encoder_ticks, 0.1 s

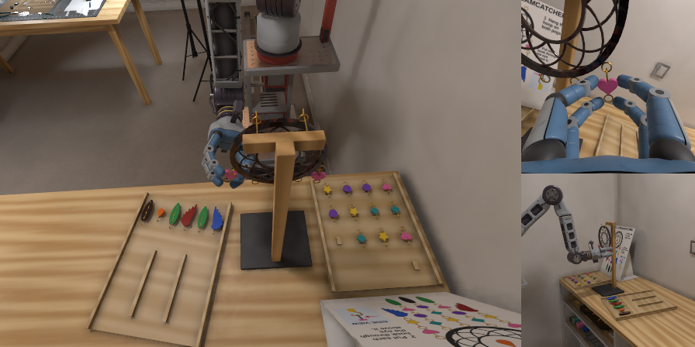R joints 23 43 128 -24 -82 72, 855 -163 1113, 100 1 0, 0 -93 37, 24, tips 19 -20 147, 18 20 146, -18 14 145, -18 -14 145. Torso joints 513. Base. Camera 1146 -105 1551, -56 1 -83, 6 100 -2
2314,2534,3510,1775,1114,2863,24,19,-20,147,18,20,146,-18,14,145,-18,-14,145,513,0,0,2048

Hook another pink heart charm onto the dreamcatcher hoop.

2313,2532,3507,1777,1119,2866,9,19,-16,146,18,15,145,-18,14,145,-18,-14,145,513,0,0,2048
